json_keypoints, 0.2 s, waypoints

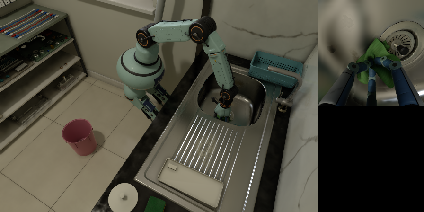R 511 -123 668, 1 0 -100, 87 50 1, 6, tips 0 -1 146, 11 11 147, -12 11 141. Base. Camera 543 -959 1714, -31 56 -77, 88 47 -1
{"arm": {"points": [509.7, -122.8, 787.6, 499.8, -129.8, 667.5, 522.2, -116.9, 667.7], "thumb": [0.0, -0.7, 146.2], "index": [10.9, 11.2, 147.3], "middle": [-12.4, 10.8, 141.2]}, "base": [0.0, 0.0, 0.000]}

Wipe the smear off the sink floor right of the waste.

{"arm": {"points": [477.7, -127.4, 784.6, 464.0, -135.4, 664.5, 493.0, -118.7, 664.8], "thumb": [0.0, 22.5, 129.8], "index": [-19.0, -11.3, 123.3], "middle": [0.2, 0.1, 132.5]}, "base": [-0.1, 0.4, 0.000]}
